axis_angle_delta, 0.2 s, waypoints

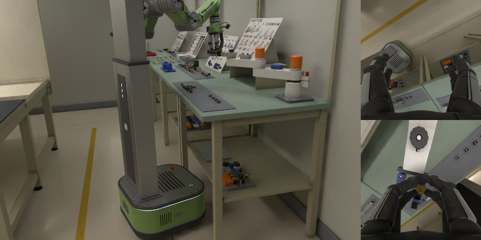R 398 -32 1015, 4 -7 -100, -85 -53 0, 0, tips 19 -3 145, 18 7 145, -18 14 145, -18 -14 146. L 21 540 991, 0 0 -100, 68 73 0, 126, tips 18 74 147, 18 -74 147, -18 -74 147, -18 74 147. Base. Camera -644 -1604 1196, 43 85 -30, 89 -46 -4

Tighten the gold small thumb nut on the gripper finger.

right position: 0.4 -0.5 0.1; rotation: -0.16 -0.14 0.98 2.6; gripper: 0.1; thumb: 0.0 -1.2 -0.1; index: 0.0 0.6 -0.1; middle: 0.0 0.0 -0.1; ring: 0.0 0.0 -0.1
left position: 0.0 -0.1 0.0; rotation: -0.04 1.00 0.02 0.1
base: 0.0 0.0 0.0
